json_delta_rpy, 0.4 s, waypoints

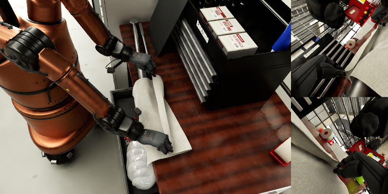R 768 -72 735, 60 8 -79, 79 11 61, 0, tips 12 36 104, 15 44 106, 5 38 53, -8 36 47. L 567 155 777, 59 15 -79, -78 -16 -61, 0, tips 11 -36 106, 15 -42 105, 5 -38 53, -8 -36 47. Camera 854 -364 1417, -32 51 -80, 84 54 1

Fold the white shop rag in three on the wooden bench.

{"right": {"position": {"x": 6.2, "y": -9.4, "z": -0.5}, "rotation": {"roll": 0.0, "pitch": 0.0, "yaw": -1.0}, "thumb": {"thumb_x": 2.5, "thumb_y": 14.5, "thumb_z": -5.4}, "index": {"index_x": 2.0, "index_y": -16.6, "index_z": -7.1}, "middle": {"middle_x": 0.0, "middle_y": 0.0, "middle_z": -0.1}, "ring": {"ring_x": 0.0, "ring_y": -0.8, "ring_z": 0.7}}, "left": {"position": {"x": 7.1, "y": -7.4, "z": -0.5}, "rotation": {"roll": -0.1, "pitch": 1.1, "yaw": 0.5}, "thumb": {"thumb_x": 3.4, "thumb_y": -17.4, "thumb_z": -5.8}, "index": {"index_x": 2.2, "index_y": 15.3, "index_z": -6.3}, "middle": {"middle_x": 0.1, "middle_y": 0.1, "middle_z": -0.2}, "ring": {"ring_x": 0.0, "ring_y": 0.2, "ring_z": 0.2}}}
